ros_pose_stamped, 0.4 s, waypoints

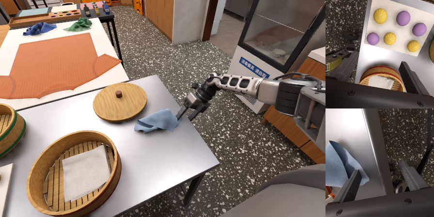R 473 -298 768, -1 60 -80, 1 -80 -60, 75. L 313 410 1043, 0 0 -100, 100 2 0, 80. Base. Head -24 48. Camera 112 -32 1322, 61 -27 -74, -41 -91 0
right_pose: {position: {x: 0.4731, y: -0.2977, z: 0.7685}, orientation: {x: -0.949, y: -0.008, z: 0.004, w: 0.316}}
right_gripper: {position: 0.0748}
left_pose: {position: {x: 0.3131, y: 0.4104, z: 1.0425}, orientation: {x: -0.699, y: -0.715, z: 0.001, w: 0.000}}
left_gripper: {position: 0.0796}
base: {forward: 0.0000, left: 0.0000, turn_left: 0.000}
head: {pan: -0.419, tilt: 0.839}

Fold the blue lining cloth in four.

right_pose: {position: {x: 0.4733, y: -0.3397, z: 0.7672}, orientation: {x: -0.949, y: -0.008, z: 0.005, w: 0.315}}
right_gripper: {position: 0.0747}
left_pose: {position: {x: 0.3132, y: 0.4103, z: 1.0425}, orientation: {x: -0.699, y: -0.715, z: 0.001, w: 0.000}}
base: {forward: -0.0003, left: 0.0000, turn_left: 0.000}
